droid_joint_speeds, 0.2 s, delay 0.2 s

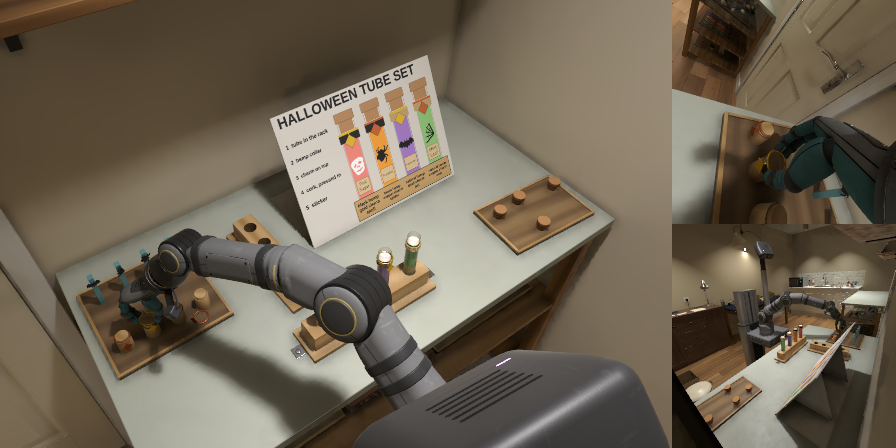R joints -2 49 30 64 -5 39 -30, 605 259 64, 0 0 -100, 65 76 0, 26, tips 13 19 105, 20 58 105, 5 58 105. Torso joints 503. Base. Camera -74 297 960, 55 -38 -74, -57 -82 0

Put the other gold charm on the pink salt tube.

[0.37, -0.31, 0.18, 0.36, 0.22, 0.12, -0.11, 0.86, 0.000, 0.000, 0.000, 0.000, 0.000, 0.000, 0.000, 0.000, 0.000, 0.000, 0.000, 0.000, 0.00]
